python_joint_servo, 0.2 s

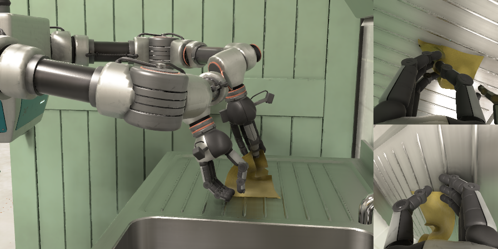R joints 81 21 -89 94 -127 91 94, 599 -90 24, 44 -19 -88, -82 31 -48, 14, tips 0 -17 145, 23 15 147, 0 15 147, -23 15 146. L joints 89 16 -89 73 -110 81 -26, 672 55 83, 34 5 -94, 11 -99 -1, 0, tips 0 8 145, 23 2 144, 0 -9 149, -23 3 144. Torso joints 709. Base. Camera 435 -1210 380, 5 98 -18, 100 -5 1
right.servo_j([1.406, 0.373, -1.550, 1.641, -2.223, 1.594, 1.637])
right.gripper.move(0.014)
right.move_thumb(0.000, -0.017, 0.145)
right.move_index(0.023, 0.015, 0.147)
right.move_middle(0.000, 0.015, 0.147)
right.move_ring(-0.023, 0.015, 0.146)
left.servo_j([1.545, 0.285, -1.558, 1.273, -1.916, 1.422, -0.450])
left.gripper.move(0.000)
left.move_thumb(0.000, 0.008, 0.145)
left.move_index(0.023, 0.002, 0.144)
left.move_middle(0.000, -0.009, 0.149)
left.move_ring(-0.023, 0.003, 0.144)
torso.move(0.709)
base.move(0.000, 0.000, 0.000)

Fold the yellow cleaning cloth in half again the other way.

right.servo_j([1.404, 0.370, -1.555, 1.635, -2.225, 1.594, 1.633])
right.gripper.move(0.015)
right.move_middle(0.000, 0.016, 0.147)
right.move_ring(-0.023, 0.025, 0.149)
left.servo_j([1.517, 0.302, -1.535, 1.255, -1.849, 1.336, -0.786])
left.move_thumb(0.000, -0.004, 0.139)
left.move_index(0.023, 0.002, 0.145)
left.move_middle(0.000, 0.004, 0.143)
left.move_ring(-0.023, 0.003, 0.145)
base.move(0.000, 0.000, -0.001)
